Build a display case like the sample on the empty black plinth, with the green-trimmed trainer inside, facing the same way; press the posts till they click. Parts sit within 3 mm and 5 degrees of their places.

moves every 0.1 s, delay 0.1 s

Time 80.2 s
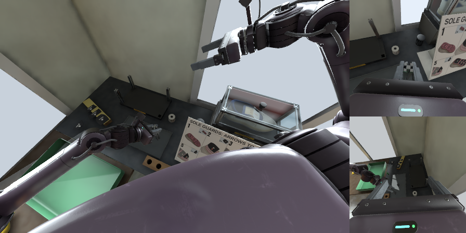C558 R521565352421554529539507592110e620569289 L480644326552567553571500430020e389593236

L474505533500482500500
L475505530500483500500
L478504527500484500500
L483503519500488501500
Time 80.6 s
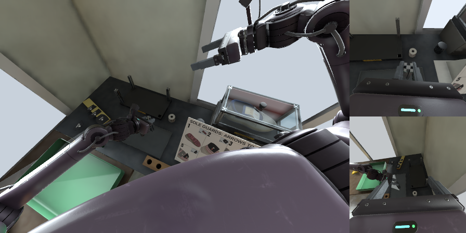C558 R521565351421554529539507592110e620569289 L469647341537567564587500451020e391596238

L489502512501493501500
L493500506501496500500
L496500502500498500500
L498499500500499500500
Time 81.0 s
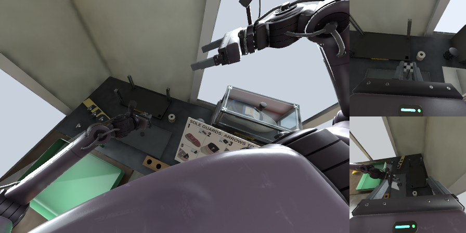C558 R521565351421554529539507592110e620569289 L465648346529567568592500460020e393597240

hold
hold
L505500511
L511502524
L516503536
